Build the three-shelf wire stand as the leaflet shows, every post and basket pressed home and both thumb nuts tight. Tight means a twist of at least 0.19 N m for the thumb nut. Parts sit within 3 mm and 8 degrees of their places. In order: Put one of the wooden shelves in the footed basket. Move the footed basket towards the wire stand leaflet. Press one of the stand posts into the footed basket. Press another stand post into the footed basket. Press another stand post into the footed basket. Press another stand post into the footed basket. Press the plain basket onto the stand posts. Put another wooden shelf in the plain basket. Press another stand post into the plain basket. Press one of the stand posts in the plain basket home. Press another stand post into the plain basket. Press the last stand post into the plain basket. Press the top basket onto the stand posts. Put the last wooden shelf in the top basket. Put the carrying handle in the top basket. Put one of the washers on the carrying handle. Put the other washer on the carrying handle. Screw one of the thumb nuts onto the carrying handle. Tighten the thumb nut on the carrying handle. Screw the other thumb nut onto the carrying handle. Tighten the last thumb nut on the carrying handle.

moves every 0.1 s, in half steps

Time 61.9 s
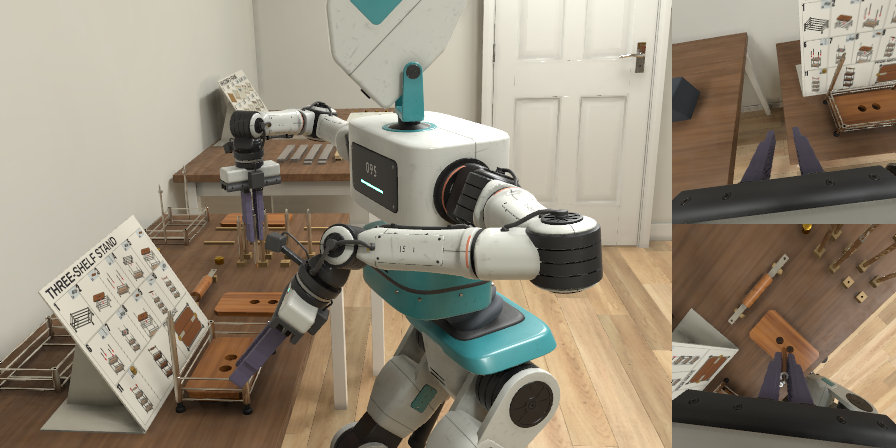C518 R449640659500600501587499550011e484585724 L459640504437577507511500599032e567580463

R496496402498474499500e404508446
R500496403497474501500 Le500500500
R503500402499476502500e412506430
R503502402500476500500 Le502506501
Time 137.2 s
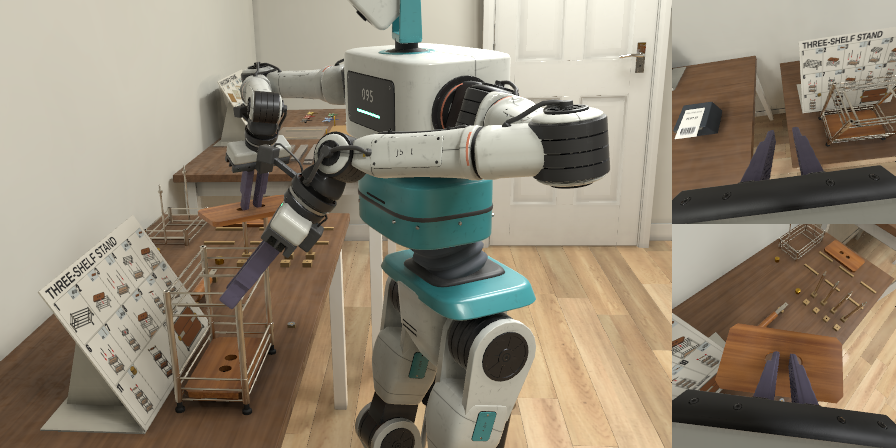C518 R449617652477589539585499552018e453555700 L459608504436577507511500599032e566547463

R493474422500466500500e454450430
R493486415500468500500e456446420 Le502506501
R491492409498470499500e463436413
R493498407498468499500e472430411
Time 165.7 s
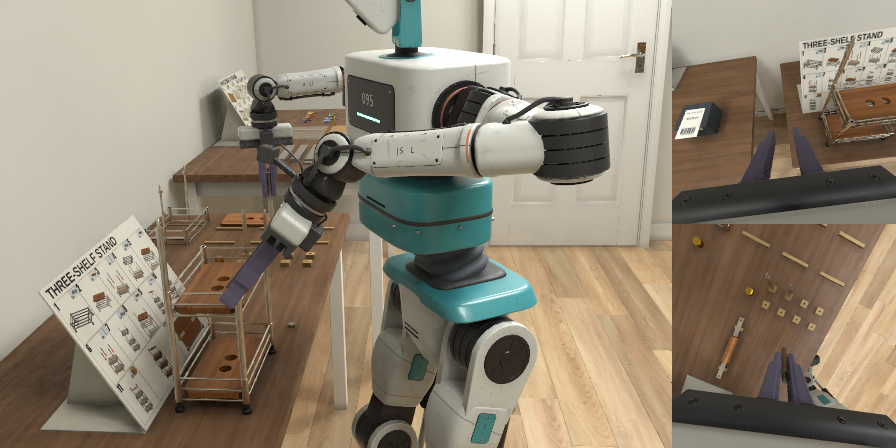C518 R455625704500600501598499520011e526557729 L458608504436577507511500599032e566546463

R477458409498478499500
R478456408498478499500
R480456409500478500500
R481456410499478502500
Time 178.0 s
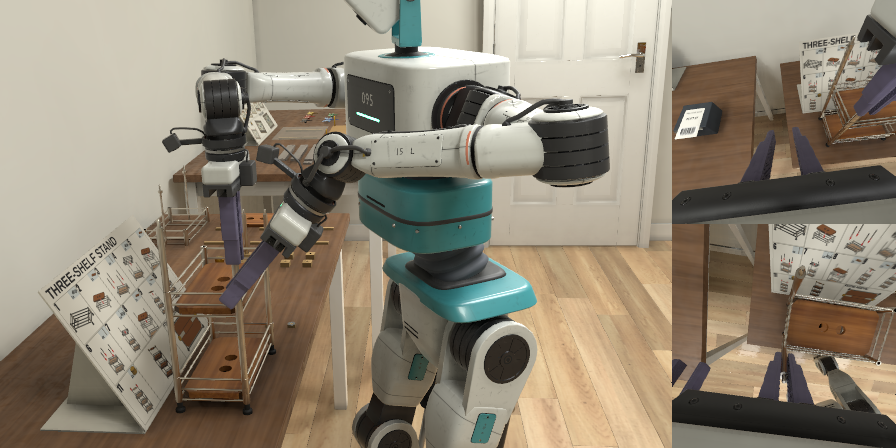C518 R455609544499600501511499599011e445546618 L458608504436577507511500599032e566547463

R500500500
hold
hold
hold
R500500500500500500517
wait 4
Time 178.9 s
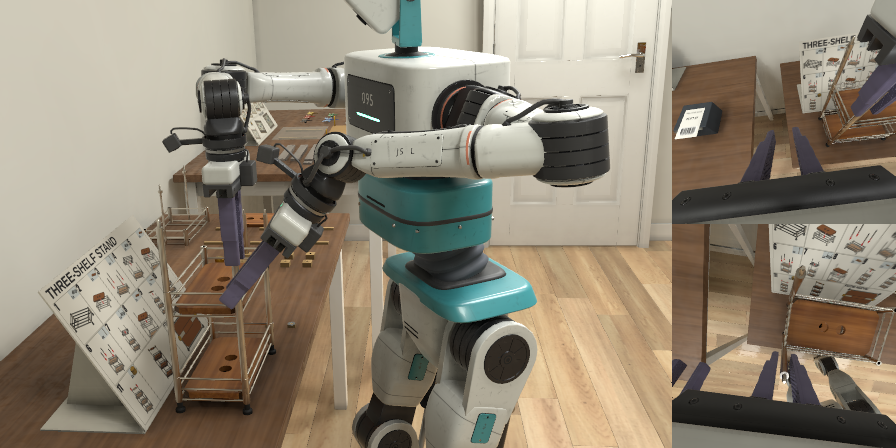C518 R455609544499600500511500599028e445546618 L458608504436577507511500599032e566547463

hold
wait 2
R493500500
R482500503
R468500506
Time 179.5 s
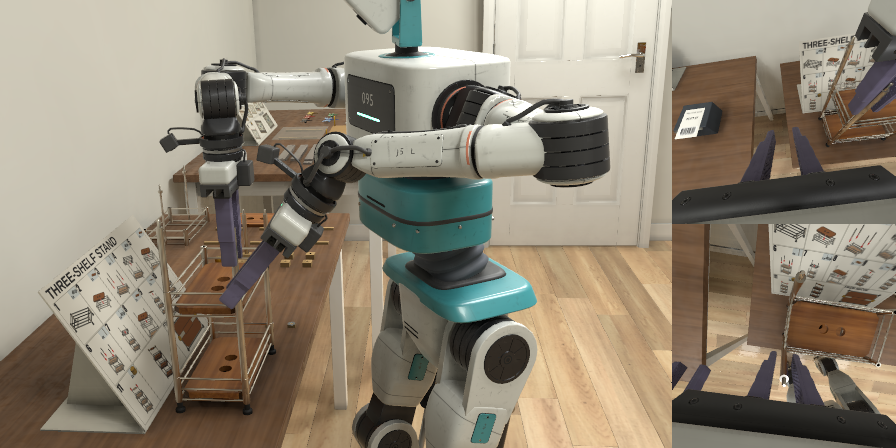C518 R453609544500600500511500599028e445546619 L458608504436577507511500599032e566547463

R458498506
R452496505
R449496505
R450496508
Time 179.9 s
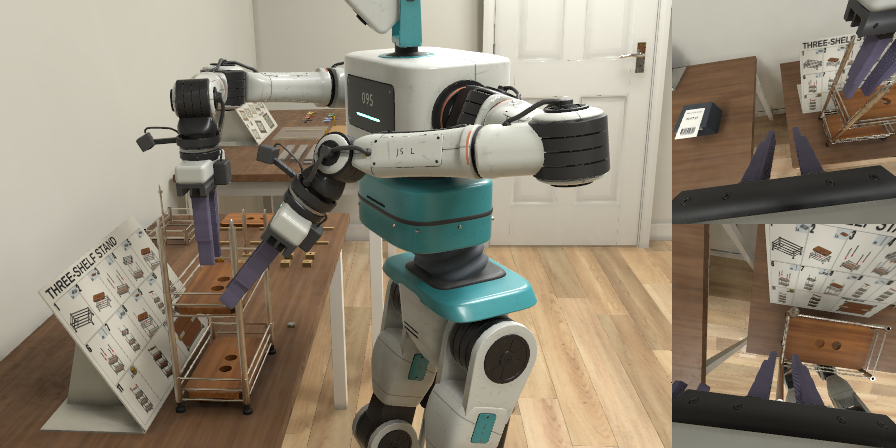C518 R443609546500600501511499599028e444546620 L458608504436577507511500599032e566547463

R450498508
R452500508
R458500506
R462500504
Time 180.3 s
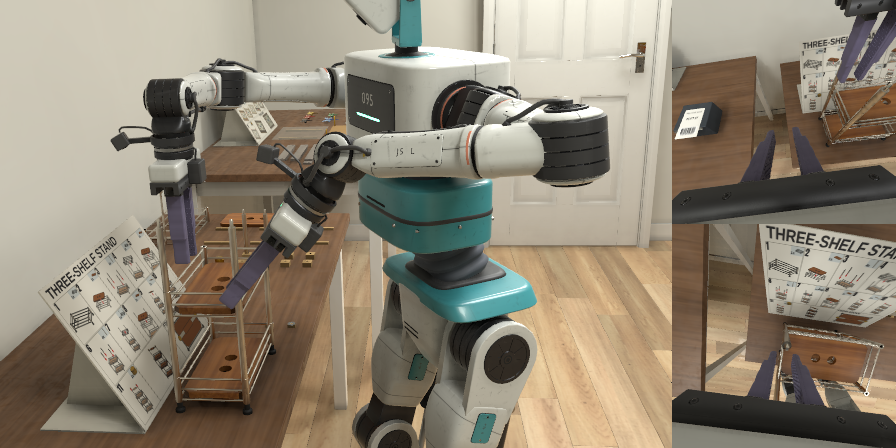C518 R433608547500600501511499599028e444546621 L458608504436577507511500599032e566547463

R465500504
R469502504
R472502503
R478500500
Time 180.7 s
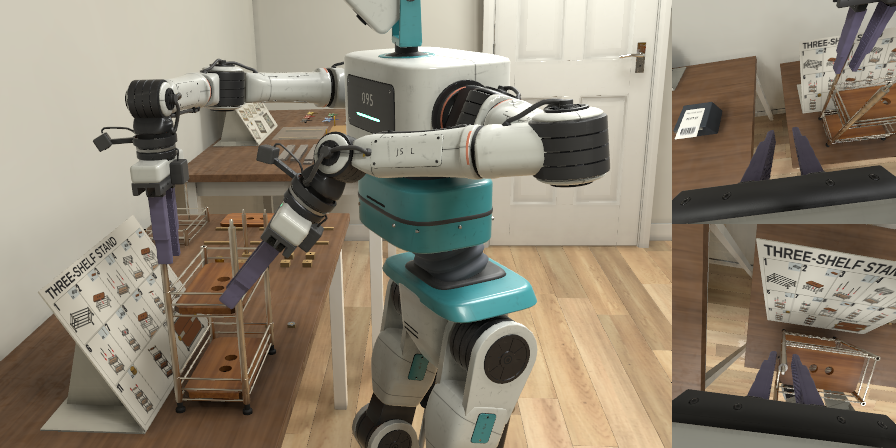C518 R426609548500600501511499599028e444547621 L458608504436577507511500599032e566547463

R487500499500498500500
hold
R499500502
hold
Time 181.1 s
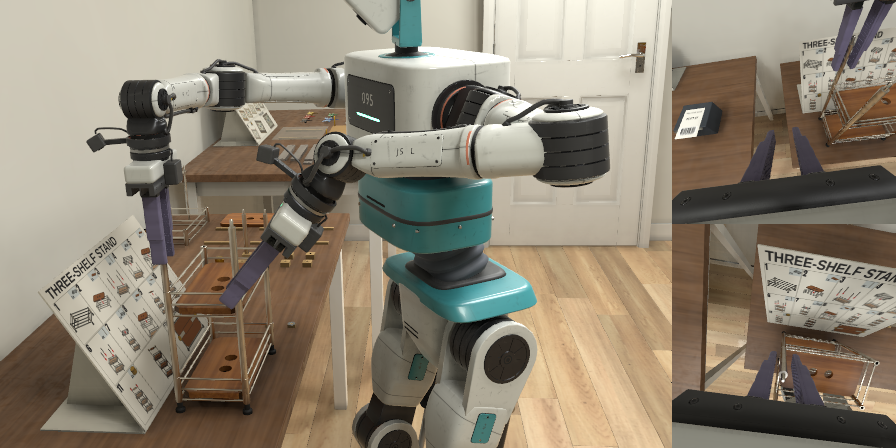C518 R424609548500600501510499600028e444547620 L458608504436577507511500599032e566547463

hold
R499500497
hold
R499500497
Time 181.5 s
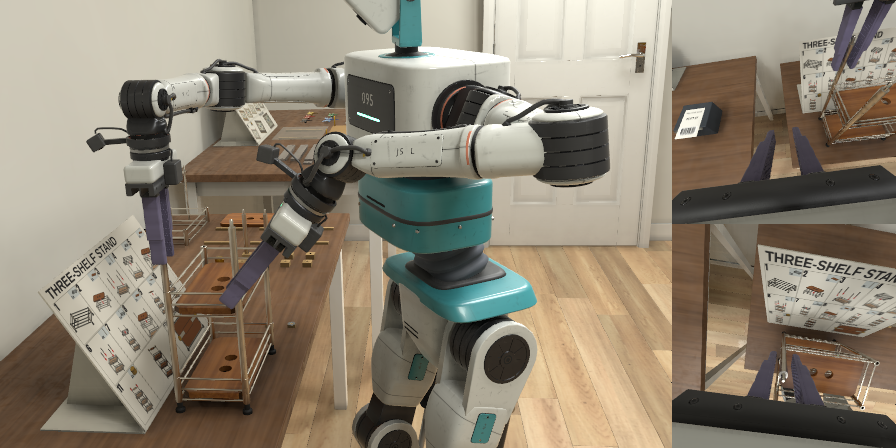C518 R424609548500600501510499599028e444547620 L458608504436577507511500599032e566547463

R499500497
R499500497500500500472
hold
hold
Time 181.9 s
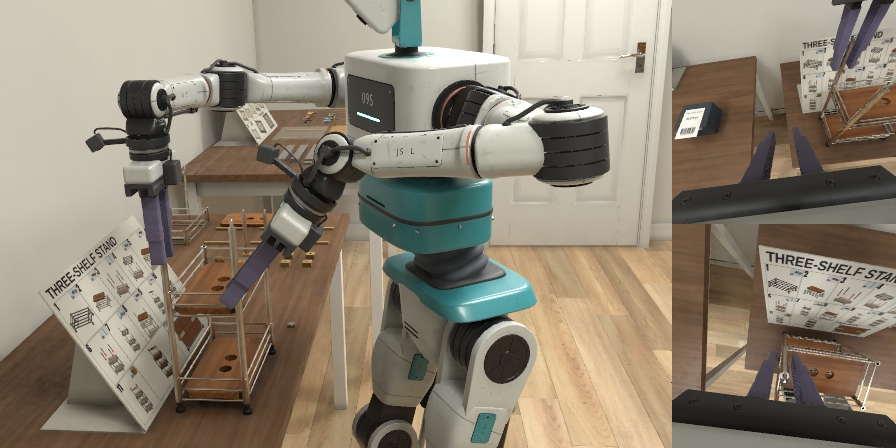C518 R424609548500600501510499599028e445547619 L458608504436577507511500599032e566547463

hold
hold
R500500500
hold
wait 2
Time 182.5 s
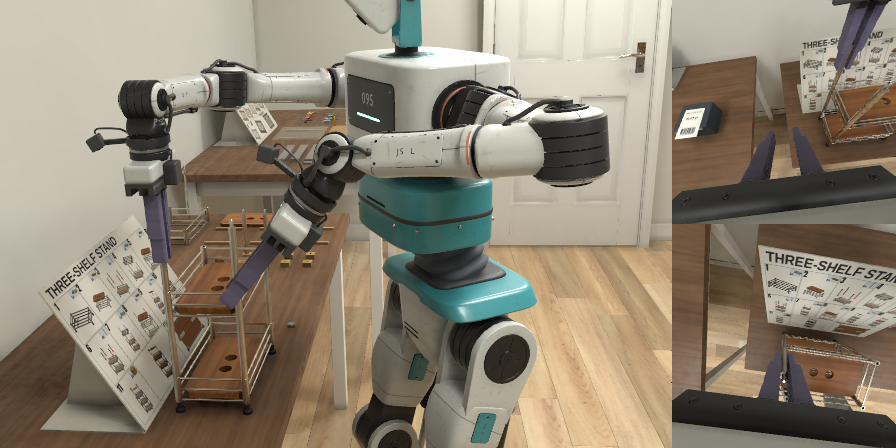C518 R424609548500600500510500599011e444547619 L458608504436577507511500599032e566547463

hold
hold
R500502500
R500504500
R501506498
R501508498
R500510500
R500512500
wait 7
R501510498
R500508500
R500506500
R500502500
R498500499
R498498499
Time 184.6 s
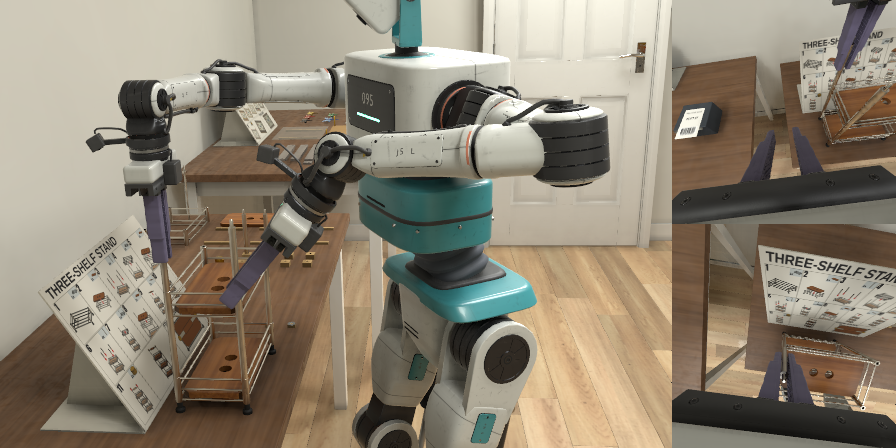C518 R424609548500600501510499599011e444547619 L458608504436577507511500599032e566547463

R501496498
hold
R500494500
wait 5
R500498500
R498500499500500500517
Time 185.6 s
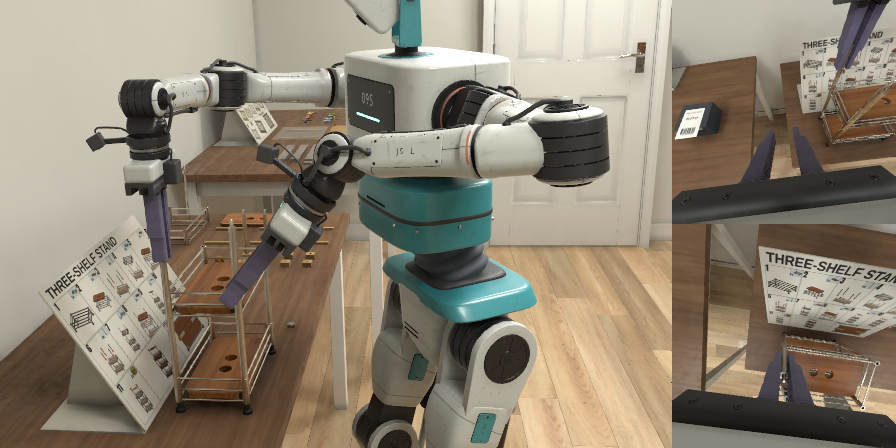C518 R424608548500600500510500599011e444546620 L458608504436577507511500599032e566547463

hold
hold
R501500498
hold
hold
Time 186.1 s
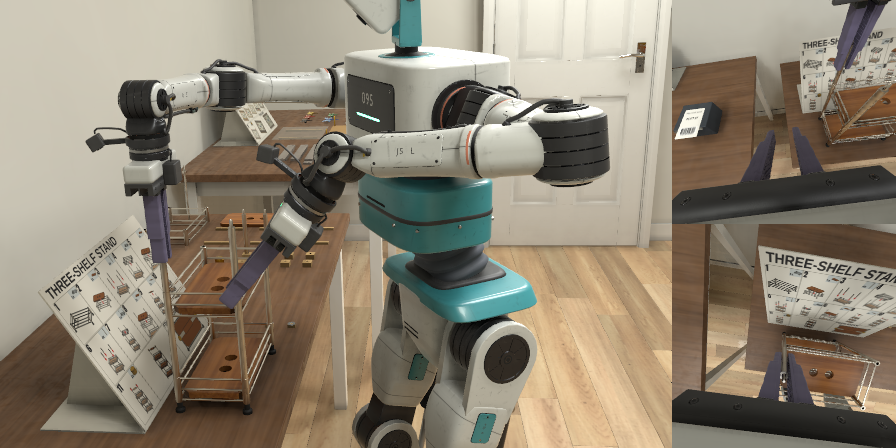C518 R424609548500600500510500599011e444547619 L458608504436577507511500599032e566547463

hold
R500500500
hold
hold
hold
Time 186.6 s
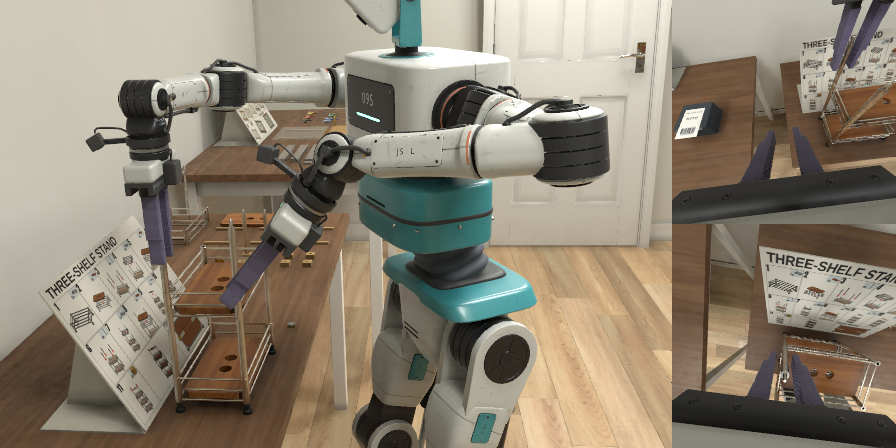C518 R424608548500600500510500599028e444547619 L458608504436577507511500599032e566547463

R500488500
R500472500
R498448499
R498428499
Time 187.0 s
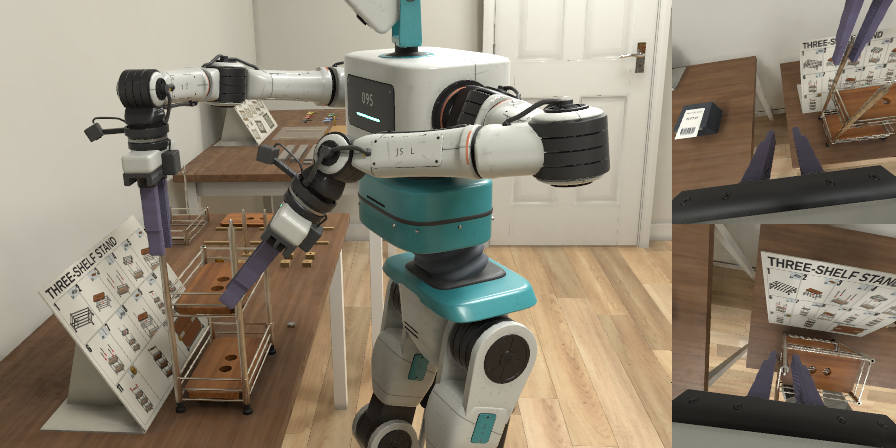C518 R423602548500600500510500599028e445543619 L458608504436577507511500599032e566547463

R499414502
R502416511500502500500
R507434538500510500500
R514456568501518498500
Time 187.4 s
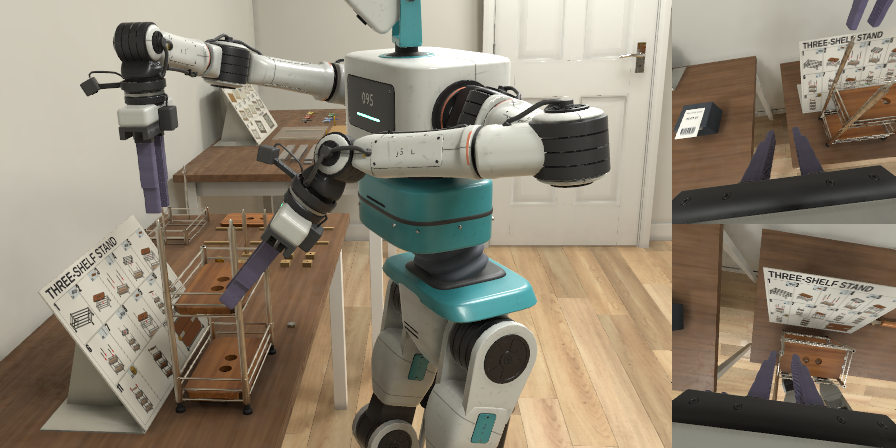C518 R424585551499600500513500599028e446535621 L459608503436577507511500599032e566547463

R516478591501522498500
R518494599500522500500e475480610
R520504603501524498500
R522506604501526498500
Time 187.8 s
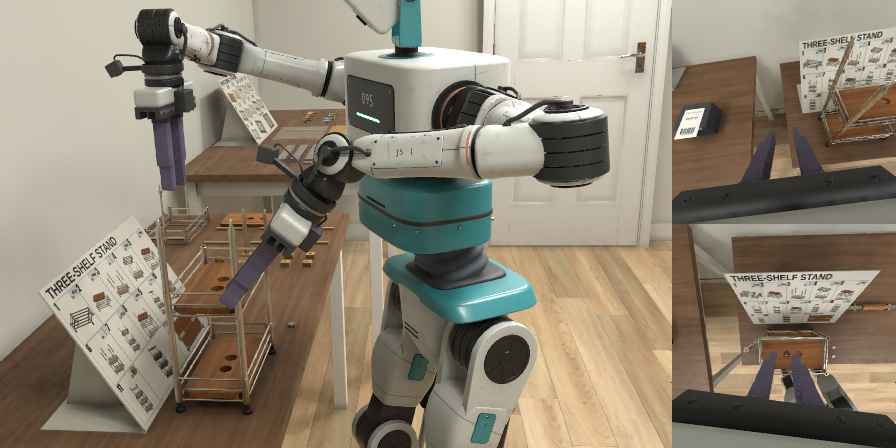C518 R428583571499600500530500596028e441532643 L458608504436577507511500599032e566547463

R519508604501526498500
R519508604501524498500e505504603
R520508603502524497500
R522506604502524497500
